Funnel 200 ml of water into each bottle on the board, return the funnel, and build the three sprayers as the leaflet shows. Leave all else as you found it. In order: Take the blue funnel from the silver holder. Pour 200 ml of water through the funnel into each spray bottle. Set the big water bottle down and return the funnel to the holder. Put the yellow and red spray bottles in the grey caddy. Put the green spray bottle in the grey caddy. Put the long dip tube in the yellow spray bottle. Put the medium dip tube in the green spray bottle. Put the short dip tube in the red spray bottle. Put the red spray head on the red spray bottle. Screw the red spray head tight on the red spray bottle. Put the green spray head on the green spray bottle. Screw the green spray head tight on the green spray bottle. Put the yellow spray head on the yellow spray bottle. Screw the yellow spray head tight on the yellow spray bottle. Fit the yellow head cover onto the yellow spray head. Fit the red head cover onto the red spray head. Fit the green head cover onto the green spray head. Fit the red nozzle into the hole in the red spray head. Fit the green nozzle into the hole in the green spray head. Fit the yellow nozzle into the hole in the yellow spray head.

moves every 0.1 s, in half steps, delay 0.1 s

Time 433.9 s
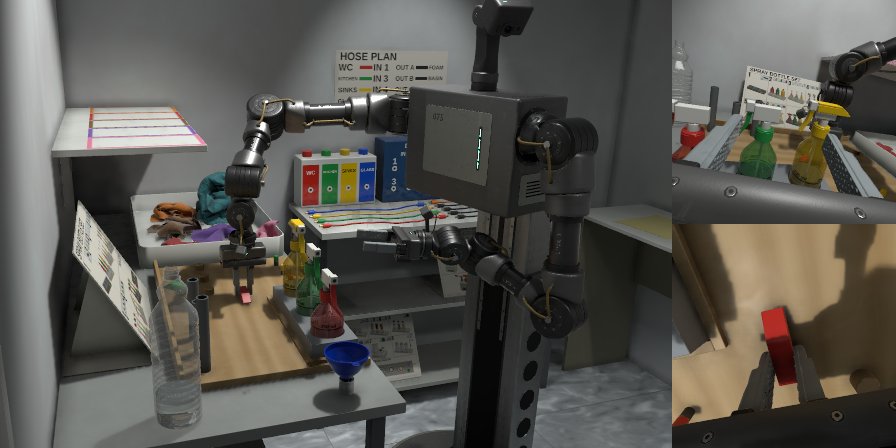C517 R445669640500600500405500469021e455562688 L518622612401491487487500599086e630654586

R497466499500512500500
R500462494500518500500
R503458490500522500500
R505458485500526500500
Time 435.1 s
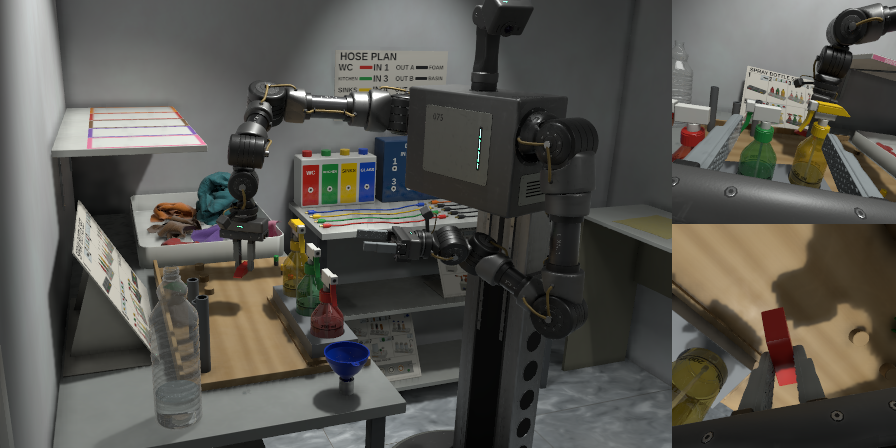C517 R448649630499600499403500526021e456553685 L518622612401491487487500599086e630654586

R508470469500538500500
R511470471500538500500
R511470471500538500500
R510470469500538500500e510478473
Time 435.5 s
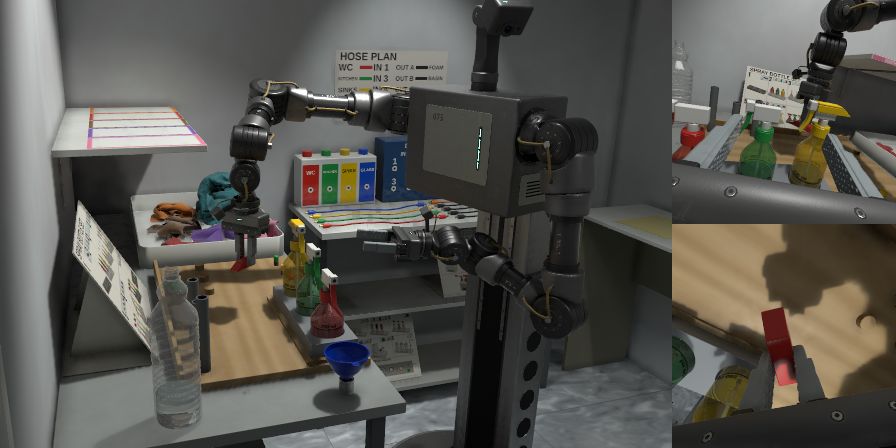C517 R450643624499600499414500551021e457551681 L518622612401491487487500599086e630654586

R510470469500536500500e512470468
R511472471500536500500e511476471
R512474468500538500500e510484473
R515480469499538498500e511484471
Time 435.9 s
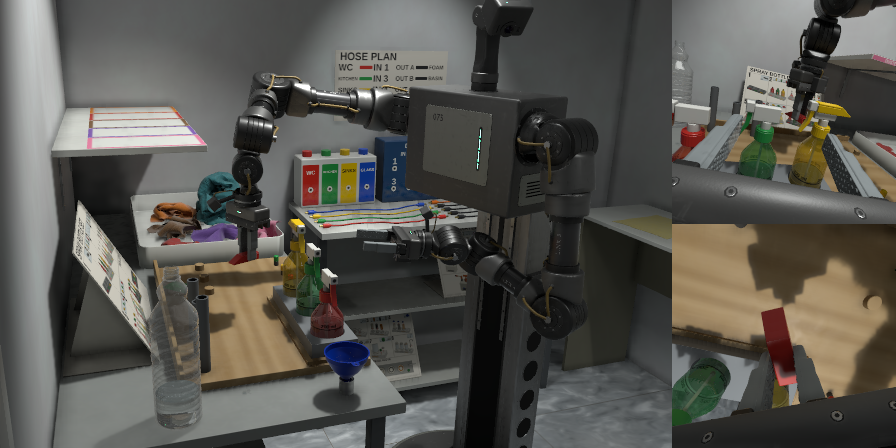C517 R452637618499600500430500572021e459546675 L518622612401491487487500599086e630654586

R516480467500538500500e515478469
R518480466500538500500e515480469
R522480465500538500500e516482467
R519480464500538500500e518480466
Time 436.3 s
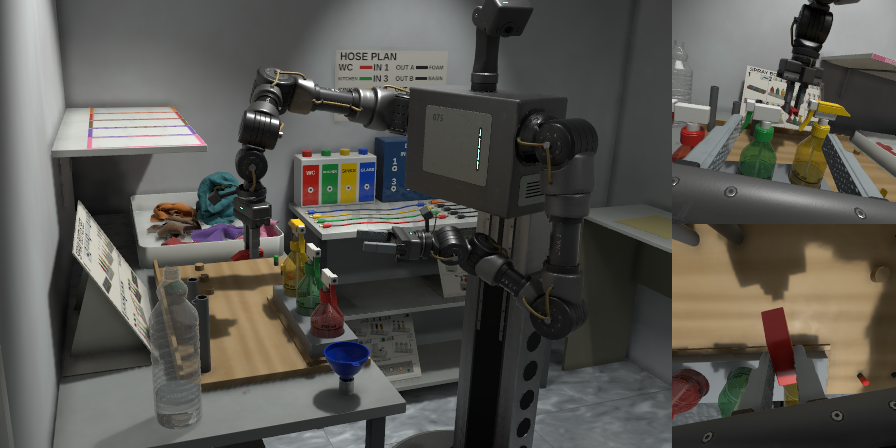C517 R455633611499600500452500588021e462543669 L518622612401491487487500599086e630655586

R517482464500538500500e518486466
R517482464500538500500e517492469
R519482464499536498500e517488469
R519482464500538500500e520484465
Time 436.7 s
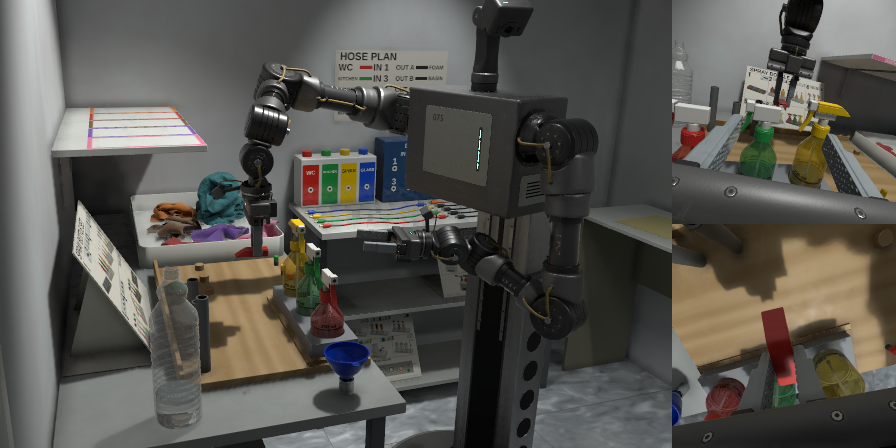C517 R459629604499600500478500597021e465540662 L518622612401491487487500599086e630655586

R520482461500538500500e522488465
R521482463500538500500e520494467
R519482464500538500500e523490469
R517482464500538500500e525484468
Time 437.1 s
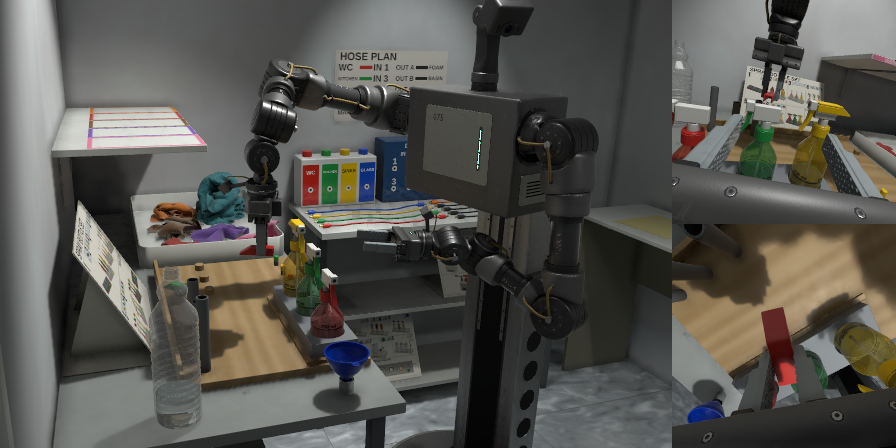C517 R464625595500600500508500600021e470537654 L518622612401491487487500599086e630654586

R517482464500538500500e524490466
R520482465500538500500e521496469
R522486467498536501500e522494471
R527492469498536501500e524490472
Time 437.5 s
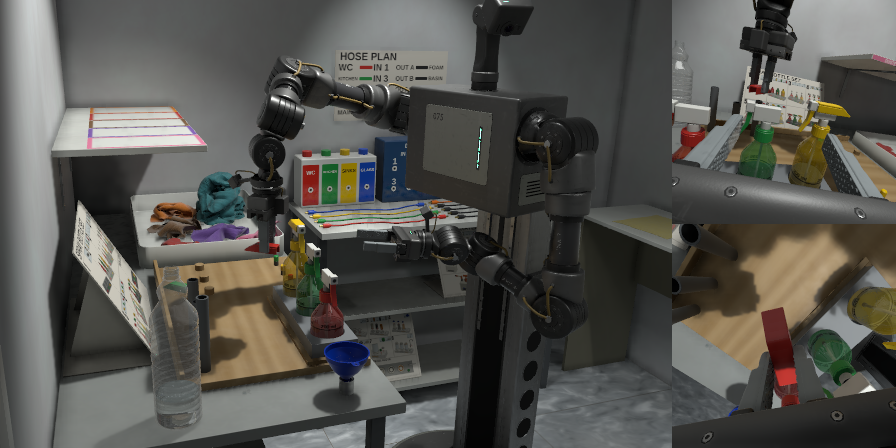C517 R467622589500600500531500595021e474536649 L518622612401491487487500599086e630654586

R531494472500538500500e523494475
R534496475500538500500e521496476
R538500476500536500500e520496478
R539504478500536500500e518500479
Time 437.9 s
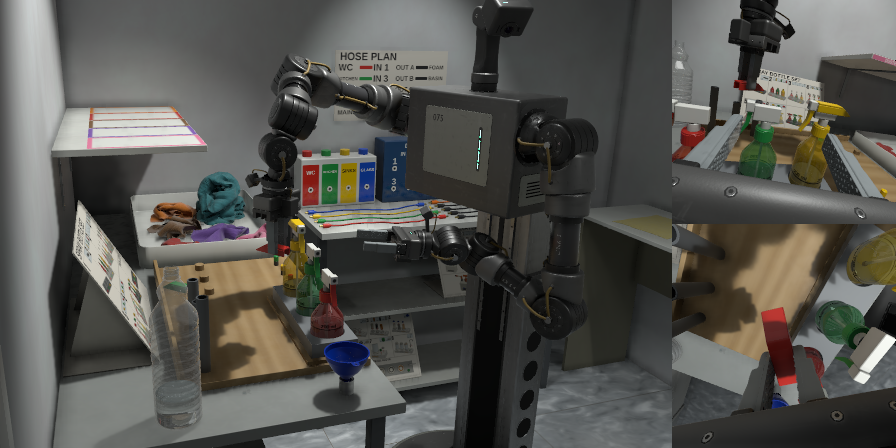C517 R473621583499600500555501584021e479534643 L518622612401491487487500599086e630655586

R543506478499536498500e514506480
R544508480499538498500e514506480
R542508481500536500500e519500481
R542508481500536500500e520504478
